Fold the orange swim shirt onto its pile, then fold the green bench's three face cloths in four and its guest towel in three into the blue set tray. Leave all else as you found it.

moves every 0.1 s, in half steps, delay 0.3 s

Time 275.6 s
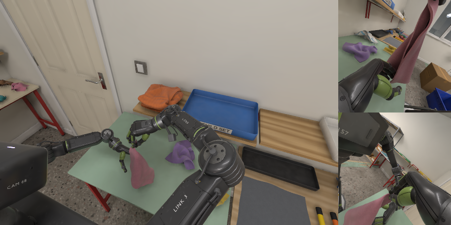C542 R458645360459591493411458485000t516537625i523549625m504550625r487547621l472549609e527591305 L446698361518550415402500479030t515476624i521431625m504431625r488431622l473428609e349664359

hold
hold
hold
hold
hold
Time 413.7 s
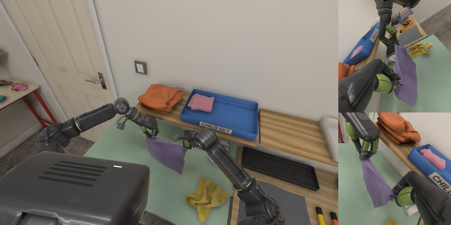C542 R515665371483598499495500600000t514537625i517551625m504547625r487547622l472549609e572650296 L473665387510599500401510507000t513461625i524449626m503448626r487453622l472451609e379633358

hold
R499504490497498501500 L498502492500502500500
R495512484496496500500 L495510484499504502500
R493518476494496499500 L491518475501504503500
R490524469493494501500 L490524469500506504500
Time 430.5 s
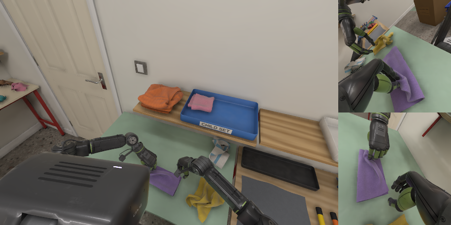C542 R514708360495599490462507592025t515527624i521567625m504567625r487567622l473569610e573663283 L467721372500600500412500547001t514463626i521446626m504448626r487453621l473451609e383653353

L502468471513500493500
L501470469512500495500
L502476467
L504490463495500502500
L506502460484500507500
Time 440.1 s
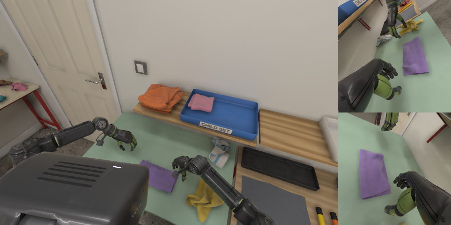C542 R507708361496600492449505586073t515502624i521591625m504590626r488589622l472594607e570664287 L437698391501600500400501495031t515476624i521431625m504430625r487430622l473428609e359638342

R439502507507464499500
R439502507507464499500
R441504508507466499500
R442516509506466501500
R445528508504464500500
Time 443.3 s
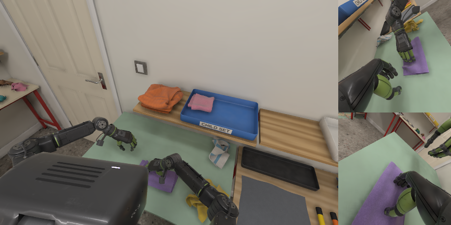C542 R476729368499600500408499538076t515500624i521592625m504592625r488593622l472594607e545670303 L437698391501600500400501495031t515476624i521431625m504430625r487430622l473428609e359638342

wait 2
Rt501502500m500498501r500498500l500499501
R502504497t501503500i500499500m500495501r500495500l500496501
Ri500499499
Rt500504500m500495500r500495500l500495501
R505504496t500504500i500498500m500495500r500495500
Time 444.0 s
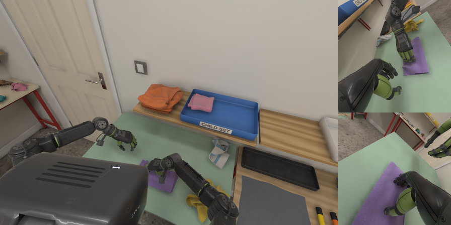C542 R475729368499600500408499538074t515501625i521591626m504591625r488590622l473590609e545670303 L437698391501600500400501495031t515476624i521431625m504430625r487430622l473428609e359638342

R505502496t500504500i500495500m500495500r500495500l499500499
Rt500505500m500495500r500495500l499502499
Rt500505500m500495500r500495500l499503498
Rt500505500i500495500m500495500r500495500l499503498
R503504495t500505500i500495500m500495500r500495500l499508498
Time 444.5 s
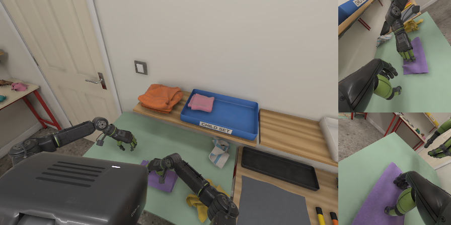C542 R475729368499600500408499538068t515504624i521588625m504586625r488583622l473583611e545670303 L437698391501600500400501495031t515476624i521431625m504430625r487430622l473428609e359638342

Rt501506500i500495500m500495500r500495500
Ri500495500m500495500r500495500
R504504497t501506500i500495500m500495500r500495500
Rt500506500i500495500m500495500r500495500
Ri500495500m500495500r500495500
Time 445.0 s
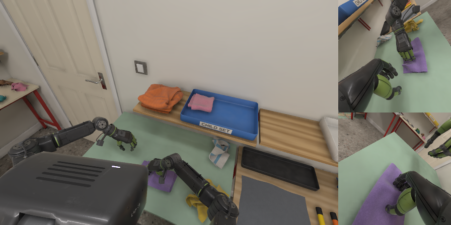C542 R475729368499600500408499538056t515509624i521582625m504580625r488575622l472590609e545670303 L437698391501600500400501495031t515476624i521431625m504430625r487430622l473428609e359638342

Rt500505500i500495500m500495500r500495500
Rt500505500i500495500m500495500r500495500
Rt500505500i500495500m500495500r500495500
Rt500505500i500495500m500495500r500495500
Rt500499500i500495500m500495500r500495500
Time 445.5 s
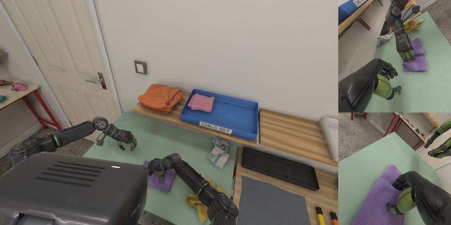C542 R475729368499600500408499538045t515514624i521576625m504573625r488567622l472590609e545670303 L437698391501600500400501495031t515476624i521431625m504430625r487430622l473428609e359638342

Ri500495500m500495500r500494500
Ri500494500m500495500r500494500
R505504496i500494500m500495500r500494500
Ri500494500m500495500r500494500
R506502497i500494500m500495500r500494499
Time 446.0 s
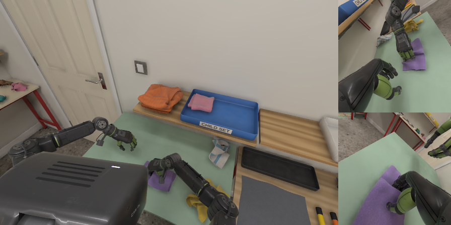C542 R475729368499600500408499538038t514514624i521569626m504566625r488559622l472590609e545670303 L437698391501600500400501495031t515476624i521431625m504430625r487430622l473428609e359638342

Ri500494499m500495500r500494499
R505502496i500493499m500495500r500494500
Ri500494500m500495500r500495500
Rm500495500r500496500
Ri500495500m500495500
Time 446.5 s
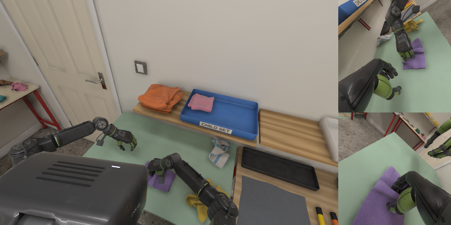C542 R475729368499600500408499538030t514514624i521561625m504559625r488551622l472590609e545670303 L437698391501600500400501495031t515476624i521431625m504430625r487430622l473428609e359638342

Ri500494500m500495500
Ri500494500m500495500
Ri500493499m500495500
Ri500493498m500495500
Rt501509500i500496499m501499500
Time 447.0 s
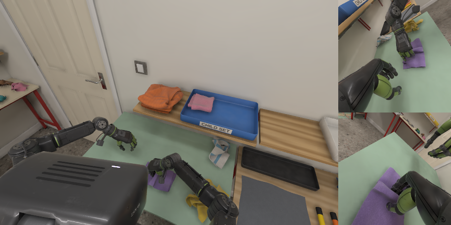C542 R475729368500600500408499538023t514514624i521553626m504551625r488547622l472590609e545670303 L437698391501600500400501495031t515476624i521431625m504430625r487430622l473428609e359638342

Rt501518498i500494498m501498498
Rt502526495i499490496m501496497l500499500
Rt502526493i499487494m500493497
Rt502523494m500493498
Rt503523494l500498500
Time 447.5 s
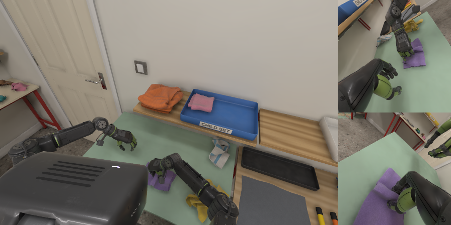C542 R476729368500600500408500538010t515523624i521547625m504548624r488547622l472590609e545670303 L437698391501600500400501495031t515476624i521431625m504430625r487430622l473428609e359638342

Rt503523494i502488495m501494498
Rt503524493m501494497
Rt503524493l500499500
Rt503525493l500499500
Rl500499500
R502500497l500499500
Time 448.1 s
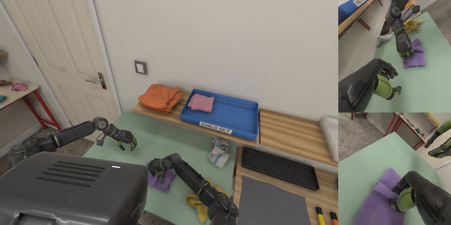C542 R476729368500600500408500538007t515524624i520546624m504546625r488547622l472584609e545670303 L437698391501600500400501495031t515476624i521431625m504430625r487430622l473428609e359638342

Rl500499500
Rl500499500
Rl500499500
R504498497l500499500
Rl500499500
R502500497l500499500
Rl500499500
hold
Rl500499500
hold
Rl500499500
hold
R501494498l500499500
R502482497
R504468497l500499500
R504452497
R501440498l500499500
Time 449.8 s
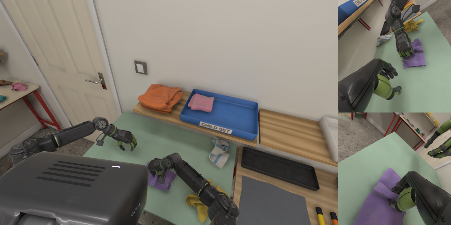C542 R476727368500600500408500538007t515525624i520547624m504546625r488547622l472581609e546670303 L437698391501600500400501495031t515476624i521431625m504430625r487430622l473428609e359638342

R502434497
R504434497l500499500
R505436496500498500500
R505434496l500499500
R505434496500500500500
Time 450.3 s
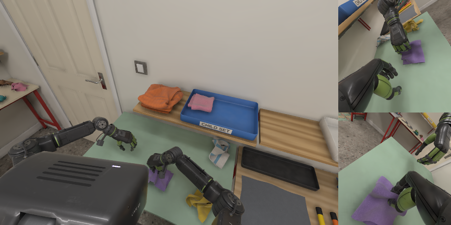C542 R476712368500600500408500538007t515525624i520547624m504546625r488547622l472580609e550664305 L437698391501600500400501495031t515476624i521431625m504430625r487430622l473428609e359638342

R505438496l501499500
R505448496l501499500
R505462496
R502480497l500499500
hold
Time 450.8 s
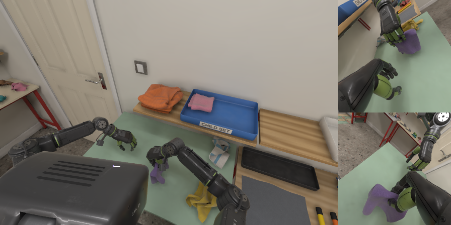C542 R477695367500600500407500538007t515525624i520547624m504546625r488547622l473578609e553658307 L437698391501600500400501495031t515476624i521431625m504430625r487430622l473428609e359638342

hold
R501498498l500499500
hold
hold
Rl500499500
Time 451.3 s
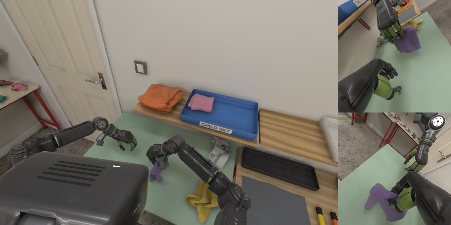C542 R477694367500600500407500538007t515525624i520547624m504546625r488547622l473577609e553657308 L437698391501600500400501495031t515476624i521431625m504430625r487430622l473428609e359638342

Rt502525493
Rl500499500
Rl500499500
hold
Rt502525492l500499500
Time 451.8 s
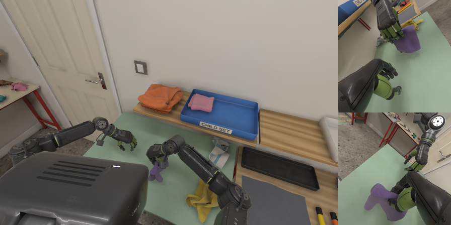C542 R477694367500600500407500538007t515525624i520547624m504547625r488547622l473576609e553657308 L437698391501600500400501495031t515476624i521431625m504430625r487430622l473428609e359638342

Rl500499500
hold
Rl500499500
Rl500499500
hold
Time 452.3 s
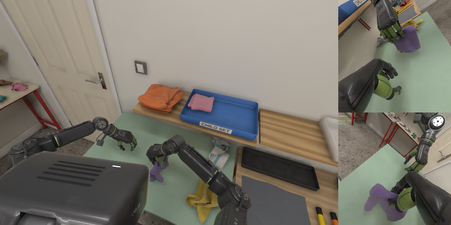C542 R477694367500600500407500538006t515525624i520547624m504547625r488547622l472575609e553657308 L437698391501600500400501495031t515476624i521431625m504430625r487430622l473428609e359638342

R502496497l500499500
R512488495502504501500l500499500
R524478493504510505500e528492486
R541466488507516508500l500499500
R554454485506520510500l500499500
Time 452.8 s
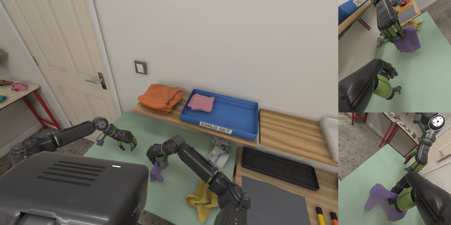C542 R478693367500600500408499539006t515525624i520547624m504547625r488547622l472574609e554657307 L437698391501600500400501495031t515476624i521431625m504430625r487430622l473428609e359638342

R564446480507524513500
R570440477510528515500l500499500
R574438477510530515500l500499500
R573438479510530515500
R571436480508530514500l500499500
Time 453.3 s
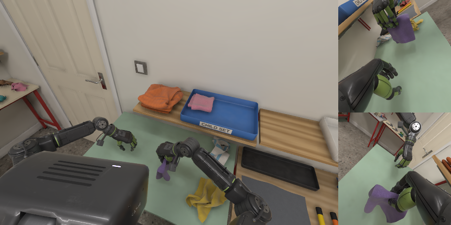C542 R494679363489599510420485558007t513526624i520547625m504548626r488548622l472572609e569655295 L437698391501600500400501495031t515476624i521431625m504430625r487430622l473428609e359638342

R570434482509530512500l500499500
R566432484509532509500
R561428486508534507500l501498500
R557424488509534505500
R556424490510536503500
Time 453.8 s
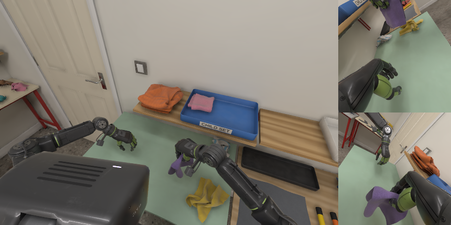C542 R511664359483596522440473575006t511526624i521547625m504549626r487548622l472571609e582651279 L437698391501600500400501495031t515476624i521431625m504430625r487430622l473428609e359638342

R556426490508536502500l500499500
R557426488508536502500
R557424488510536503500
R555424487509536505500l500499500
R554424489509536505500
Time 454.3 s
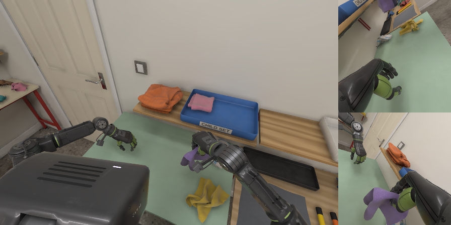C542 R527644357490593534468464588006t509527623i521547625m503549626r487548622l473569609e588642272 L437698391501600500400501495031t515476624i521431625m504430625r487430622l473428609e359638342

R555426492508534502500l500499500
R557430504508534502500l500499500
R560436520506532501500
R559442533505530498500l500499500e494466527
R562446541505530498500l500499500
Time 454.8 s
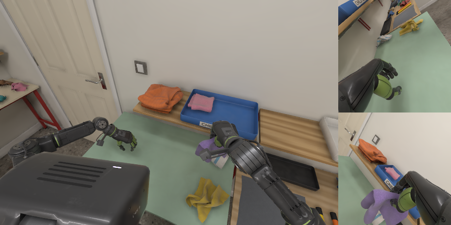C542 R544622356501590544502456590006t507527623i520546624m503549627r487548622l472568609e591634271 L437698391501600500400501495031t515476624i521431625m504430625r487430622l473428609e359638342

R562446544505530498500
R561448546505530498500t510524494l500499500
R561448548508528498500l500498500
R559456551508524498500
R555476561509516496500
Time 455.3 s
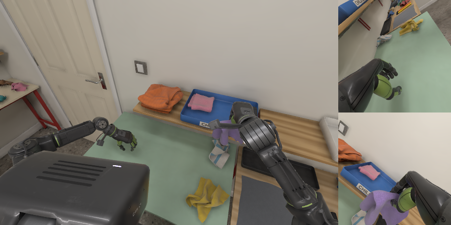C542 R561608369514588546525452584005t506527623i520546624m503549627r487548622l472567609e588626279 L437698391501600500400501495031t515476624i521431625m504430625r487430622l473428609e359638342

R550496571512508495500t511524493l501498500
R548510577512502495500
R547514579512500495500
R547512579514500496500l500498500e483508527
R546514578515500494500e483504527
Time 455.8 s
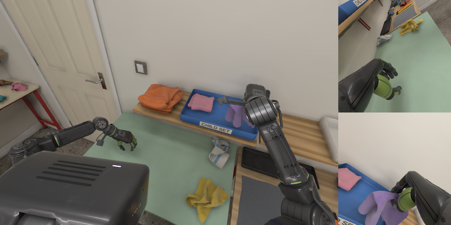C542 R575604385521584550532446578005t506527623i520546624m503550627r487548622l472565609e584624288 L437698391501600500400501495031t515476624i521431625m504430625r487430622l473428609e359638342

R541522578516500493500e476516530
R535530577517500494500l501498500e474522531
R528534573517498494500
R526540565515500494500
R520526550514500496500l500498499
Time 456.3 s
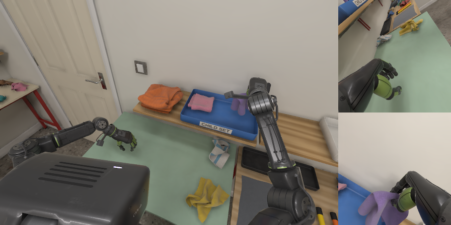C542 R587609407525576560529435571005t506528623i520546624m503550627r487548622l472562609e579626296 L437697392501600500400501495031t515476624i521431625m504430625r487430622l473428609e359637342

R515520536511500497500
R508510518506500497500
hold
hold
R499498497
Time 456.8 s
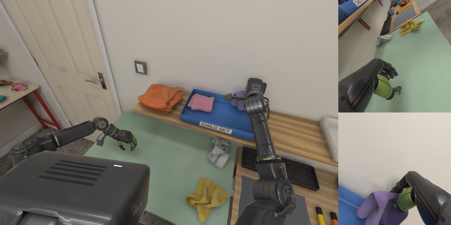C542 R592616420527570566527429565005t506528623i520546624m503550627r487548622l472560609e573630302 L437698391501600500400501495031t515476624i521431625m504430625r487430622l473428609e359638342

hold
hold
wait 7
R501498498495498504500
R501498498491498509500
R501496498483498514500
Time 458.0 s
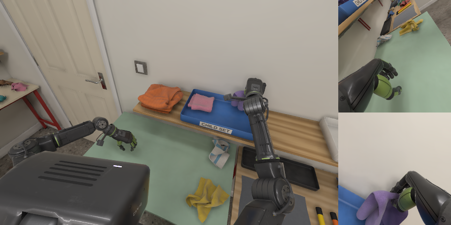C542 R592616421527570566526428565005t506528623i520546624m503550627r487548622l472560609e573630302 L437698391501600500400501495031t515476624i521431625m504430625r487430622l473428609e359638342

R502494501479496518500
R502494501476494519500
R500496500477494517500
R500496500477496517500
R502496501478496515500
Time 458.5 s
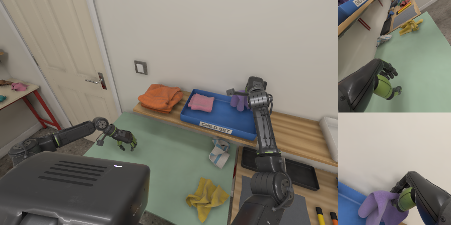C542 R592617421515582555532444576005t506528623i520545624m503550627r487548622l472560609e569621306 L437698391501600500400501495031t515476624i521431625m504430625r487430622l473428609e359638342

R501494498484496512500
R498496495492498507500
R499500493e457456515
R500502491497502501500
hold
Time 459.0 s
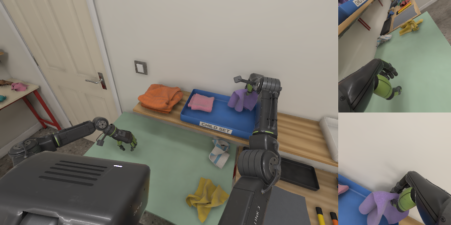C542 R592616422502591541535460585005t506527623i520545624m503549626r488548622l472560609e555604314 L437698391501600500400501495031t515476624i521431625m504430625r487430622l473428609e359638342

hold
hold
hold
R499498493
hold
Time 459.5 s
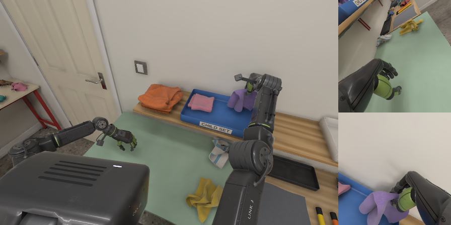C542 R592617422502592540535462585005t506527624i520545624m503549626r488548622l472560609e551601315 L437698391501600500400501495031t515476624i521431625m504430625r487430622l473428609e359638342

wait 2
R503500495504502497500e536538488
R497510494509502496500e573578476
R492524489513500493500
R485528489517500491500
R483522486515500490500
R482522479511502492500
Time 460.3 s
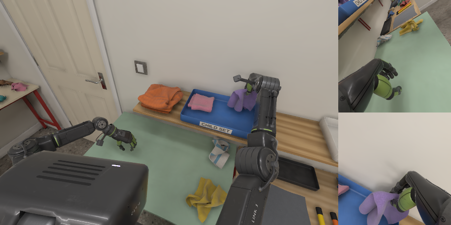C542 R591619421506589545535456583005t506527623i520545624m503549626r488548622l472560609e564614310 L437698391501600500400501495031t515476624i521431625m504430625r487430622l473428609e359638342

R486518472508502493500
R490520469506502494500
R493516467502502497500
R493514467499502497500
R494512469497502496500
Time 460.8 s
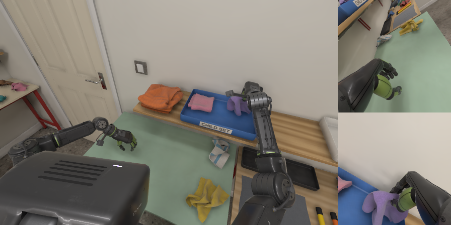C542 R588625417513584553532446578005t506527623i520545624m503550627r487548622l472560609e574628301 L437698391501600500400501495031t515476624i521431625m504430625r487430622l473428609e359638342

R495512472
R498508476
R498504483498502499500
R499500490
R498498495500500500500
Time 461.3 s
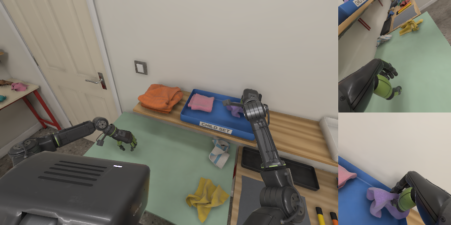C542 R586629409517584552532445578005t506527623i520545624m503550627r487548622l472560609e578632295 L437698391501600500400501495031t515476624i521431625m504430625r487430622l473428609e359638342

hold
hold
R499484493499500502500e502486501
R497470489495498504500
R497454485493498505500
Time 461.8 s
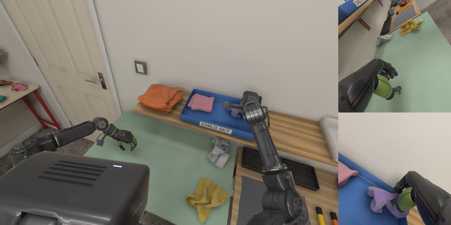C542 R586630408518584551532446578005t506527623i520545624m503550627r487548622l472560609e579632294 L437698391501600500400501495031t515476624i521431625m504430625r487430622l473428609e359638342

R494446478490498506500
R490450469486498508500
R487460461483500509500
R484472455481500510500
R483482452481500510500
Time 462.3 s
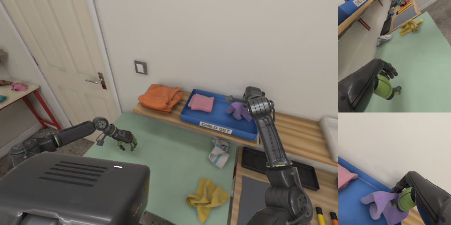C542 R585620405513588546533452582005t506527623i520545624m503550627r487548622l472560609e579624295 L437698391501600500400501495031t515476624i521431625m504430625r487430622l473428609e359638342

R487492458482500508500
R491498467484500507500
R495500481491500504500
hold
hold
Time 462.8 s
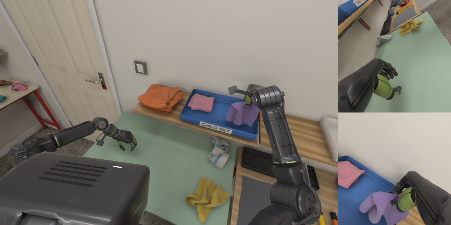C542 R580616393504595530536470588005t506527624i520544624m504549626r488547622l472560609e580619294 L437698391501600500400501495031t515476624i521431625m504430625r487430622l473428609e359638342

hold
hold
hold
hold
hold
